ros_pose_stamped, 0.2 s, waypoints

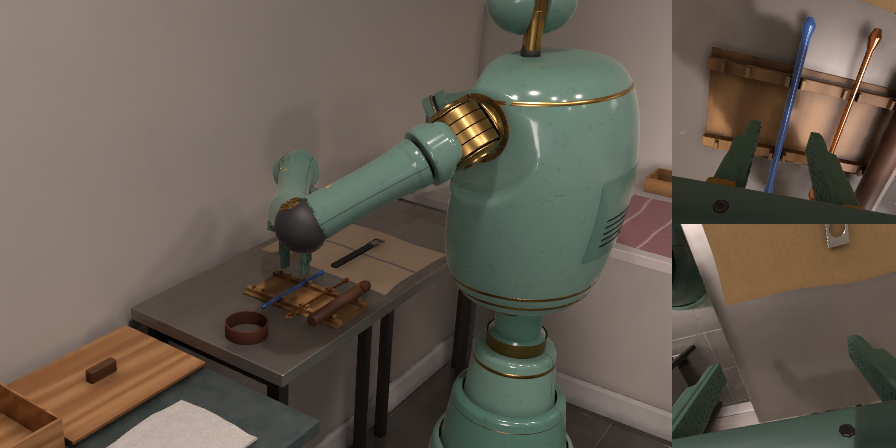R 325 -176 982, 0 0 -100, 100 0 0, 110. L 400 251 930, 0 0 -100, -100 -2 0, 42. Base. Camera -624 1520 1728, 54 -74 -40, -80 -60 3
right_pose: {position: {x: 0.3250, y: -0.1763, z: 0.9821}, orientation: {x: 0.707, y: 0.708, z: 0.000, w: 0.001}}
right_gripper: {position: 0.1100}
left_pose: {position: {x: 0.4003, y: 0.2508, z: 0.9295}, orientation: {x: 0.713, y: -0.701, z: 0.000, w: 0.001}}
left_gripper: {position: 0.0419}
base: {forward: 0.0000, left: 0.0000, turn_left: 0.000}

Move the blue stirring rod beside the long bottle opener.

right_pose: {position: {x: 0.3252, y: -0.1763, z: 0.9823}, orientation: {x: 0.709, y: 0.705, z: -0.002, w: 0.000}}
left_pose: {position: {x: 0.3992, y: 0.2518, z: 0.8861}, orientation: {x: 0.712, y: -0.702, z: -0.001, w: 0.000}}
base: {forward: 0.0001, left: -0.0005, turn_left: 0.000}
